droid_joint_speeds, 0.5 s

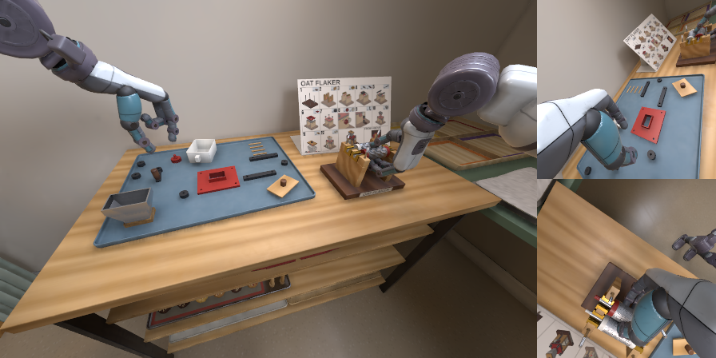R joints 136 77 -90 122 84 -80 -143, 706 -390 119, 85 11 -52, -51 -8 -86, 28, tips 22 35 153, 30 83 154, 6 83 154. L joints 148 64 -93 118 90 -67 28, 688 208 204, 0 0 -100, -86 50 0, 25, tips 21 -27 153, 22 -89 155, 9 -54 93. Torso joints 280. Camera 264 -9 400, 78 -8 -62, -11 -99 0

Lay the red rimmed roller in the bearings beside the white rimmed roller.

[0.00, 0.00, 0.00, 0.00, 0.00, 0.00, 0.00, 0.70, -0.005, -0.074, 0.022, 0.003, 0.055, 0.016, 0.000, 0.034, 0.009, 0.00, 0.00, 0.00, 0.00, 0.00, 0.00, 0.00, 0.79, 0.000, 0.000, 0.000, 0.000, 0.000, 0.000, 0.000, 0.000, 0.000, 0.000]
